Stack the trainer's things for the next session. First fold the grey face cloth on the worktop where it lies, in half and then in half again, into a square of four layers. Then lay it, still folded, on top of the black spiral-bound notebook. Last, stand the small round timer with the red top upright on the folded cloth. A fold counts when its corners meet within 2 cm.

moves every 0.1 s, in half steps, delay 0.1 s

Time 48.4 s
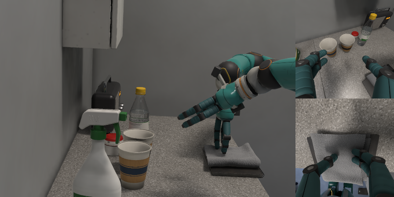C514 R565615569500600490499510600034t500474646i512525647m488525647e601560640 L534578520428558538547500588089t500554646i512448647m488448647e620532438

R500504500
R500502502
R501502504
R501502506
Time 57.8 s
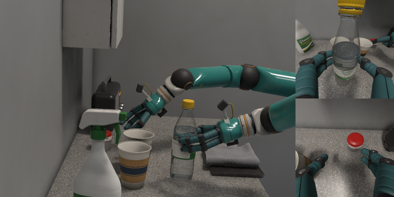C514 R489606577428569491487500599083t500449646i512549647m488550647e592569624 L530595519406532509509500600054t500537645i512467646m488466647e605542450

hold
R498500502500500502500
R491506516499502513500
R482514529497504523500
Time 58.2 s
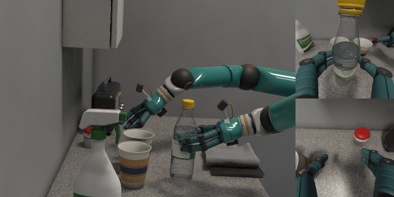C514 R489606577427568491487500599083t500449646i512549647m488550647e593569624 L530595519406532509509500600054t500537645i512467646m488466647e605542450

R469524527499504521500
R460534513499502513500
R455542500
R456546498
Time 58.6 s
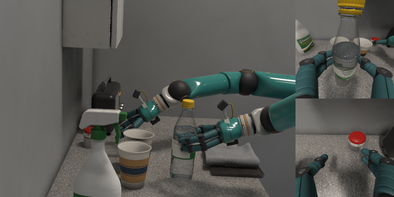C514 R481612581419559491489500599083t500449646i512549647m488550647e593574626 L530595519406532509509500600054t500537645i512467646m488466647e605542450

R465542498
R475536497
R487520497
hold
